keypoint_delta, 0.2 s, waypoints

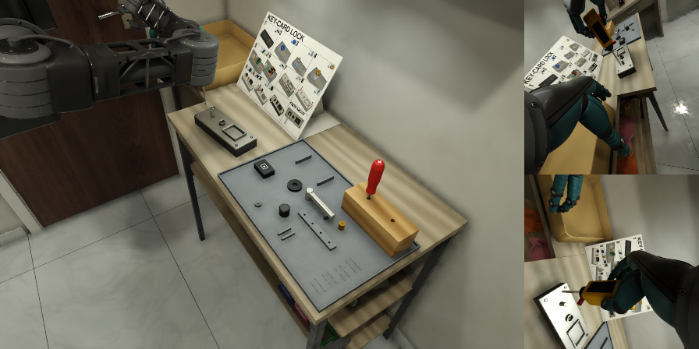R -204 543 1067, 44 85 -27, 48 3 87, 36, tips 16 20 124, 22 71 125, 4 71 126, -13 71 121. L -363 633 1265, 0 100 0, -84 0 54, 96, tips 15 12 123, 21 -106 124, 4 -106 125, -13 -107 122. Base. Camera 783, 0 71 71, 100 1 0

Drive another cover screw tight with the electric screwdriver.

R501506501507501513493499487t499535488i499479494m500490497r500495499 L501500499500500501500500501t500500500 B500500500
